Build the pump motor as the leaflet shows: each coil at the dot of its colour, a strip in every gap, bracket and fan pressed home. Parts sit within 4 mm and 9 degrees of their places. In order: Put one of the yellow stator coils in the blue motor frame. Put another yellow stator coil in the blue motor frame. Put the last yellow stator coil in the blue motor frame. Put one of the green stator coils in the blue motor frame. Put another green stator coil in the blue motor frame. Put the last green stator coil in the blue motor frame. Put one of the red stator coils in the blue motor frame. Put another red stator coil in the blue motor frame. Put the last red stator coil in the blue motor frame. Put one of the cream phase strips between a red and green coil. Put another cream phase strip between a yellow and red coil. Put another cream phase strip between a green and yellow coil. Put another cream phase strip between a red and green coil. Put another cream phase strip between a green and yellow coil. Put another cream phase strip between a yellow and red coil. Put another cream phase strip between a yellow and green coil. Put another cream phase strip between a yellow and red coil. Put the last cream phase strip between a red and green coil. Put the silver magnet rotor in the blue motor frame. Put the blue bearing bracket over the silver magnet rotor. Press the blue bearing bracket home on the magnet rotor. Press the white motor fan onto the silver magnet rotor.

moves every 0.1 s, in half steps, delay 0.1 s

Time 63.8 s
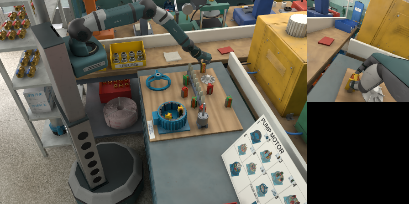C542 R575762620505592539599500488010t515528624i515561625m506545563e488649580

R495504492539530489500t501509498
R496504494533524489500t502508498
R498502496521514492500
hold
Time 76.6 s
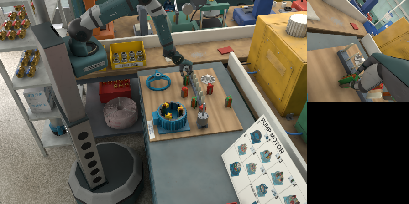C542 R543762590506599487590500544009t515528624i516560625m507544564e485627572

R498476500i507468483
R500450500t504534486i506467483m500500499
R500426500
R497414492500502500500i507467483
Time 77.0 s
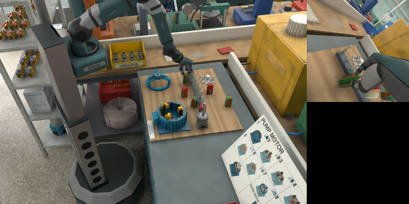C542 R543759590506599487590500544008t515530624i516560625m507545564e483623572

R486416469500506500500
R473430440500512500500
R459446413500516500500
R452460397500520500500
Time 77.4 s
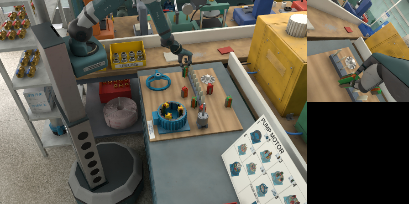C542 R540741584506599487592500540008t514529624i516559625m507545563e475608567

R449472390500522500500
R449480386500524502500t506534485
R449484382498526502500
R448486380498528500500
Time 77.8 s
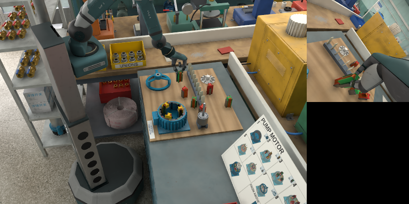C542 R530734565504599487596499527008t514529624i516559625m507545563e469599556

R446486380498528500500
R447486382498530502500
R447488382500532502500
R447492382498532500500
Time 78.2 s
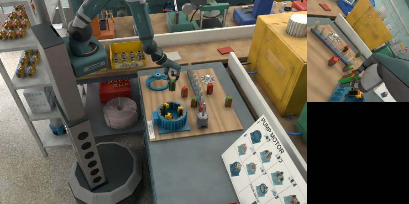C542 R518731538501599486600500504008t515529624i516559625m507545563e463594544

R451502392498530500500
R458512405498526500500
R471526434498518500500
R483532463
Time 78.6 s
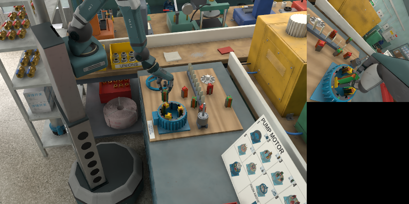C542 R508731517498599487599500483008t515529624i516559625m507545563e460593533

R495522484
R497508492
hold
R498498498500500500500
